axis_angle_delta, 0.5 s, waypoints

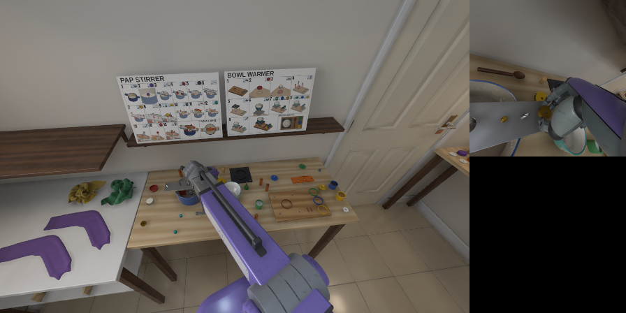R 663 -10 109, 0 1 -100, 55 -84 -1, 20, tips 14 30 121, 24 65 123, 6 65 123, -8 29 64, -17 31 56. Base. Camera 31 136 892, 66 -31 -69, -43 -90 0

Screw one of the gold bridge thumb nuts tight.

position: 0.0 0.0 0.1; rotation: -0.02 0.02 -1.00 26.3; gripper: 0.5; thumb: 0.3 1.2 -0.4; index: -0.1 -0.8 -0.2; middle: 0.0 -0.6 -0.2; ring: 0.0 0.0 0.0; little: 0.1 0.0 0.1
base: 0.0 0.0 0.0
